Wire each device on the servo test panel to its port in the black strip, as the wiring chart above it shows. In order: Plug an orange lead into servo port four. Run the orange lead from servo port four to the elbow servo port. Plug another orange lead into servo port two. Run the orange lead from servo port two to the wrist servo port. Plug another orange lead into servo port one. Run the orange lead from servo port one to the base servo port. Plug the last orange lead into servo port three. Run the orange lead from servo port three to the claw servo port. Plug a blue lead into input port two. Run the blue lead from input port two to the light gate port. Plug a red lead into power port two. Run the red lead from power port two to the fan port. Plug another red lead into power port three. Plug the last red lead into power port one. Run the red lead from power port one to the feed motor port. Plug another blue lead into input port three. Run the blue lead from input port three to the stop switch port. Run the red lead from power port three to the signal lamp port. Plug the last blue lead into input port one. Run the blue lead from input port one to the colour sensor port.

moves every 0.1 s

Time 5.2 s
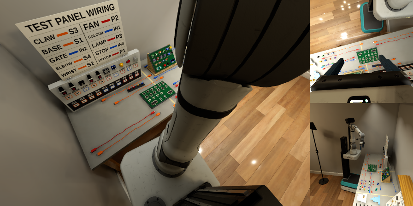C555 R538590368500600499412499453110e515511280 E473556

hold
R500501500
R500504500e500504500
R500509500e500510500
R500514500e500515500
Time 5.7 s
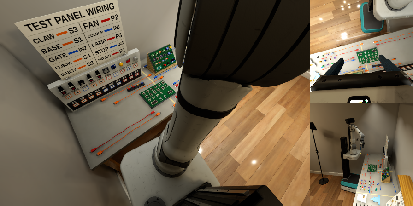C555 R538590368500600499411499453110e515511280 E473556

R500518500e500519500
R500522500e500521500
R500525500e500522501
R500527500e500522501
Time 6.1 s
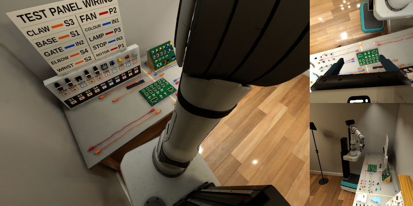C555 R538591368500600499411499453110e516511281 E473556

R500525500e500522500
R500522500e500522500
R500520500e500522500
R500521500e500522500
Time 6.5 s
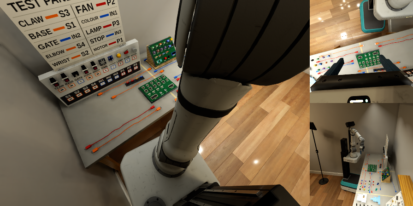C555 R538592368500600499411499453110e516511281 E473556

R500522500e500522500
R500522500e500522500
R500522500e500522500
R500521500e500522500
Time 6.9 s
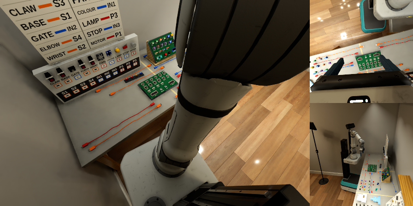C555 R538592368500600499411499453110e516513281 E473556

R500522500e500522500
R500521500e500522500
R500521500e500522500
R500521500e500522500
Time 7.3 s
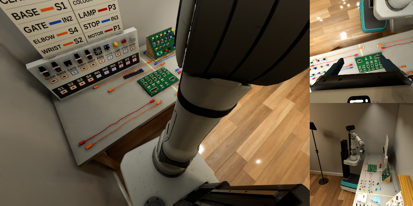C555 R538592368500600499411499453110e516511281 E473556

R500523500e500522500
R500522500e500522500
R500521500e500522500
R500521500e500522500
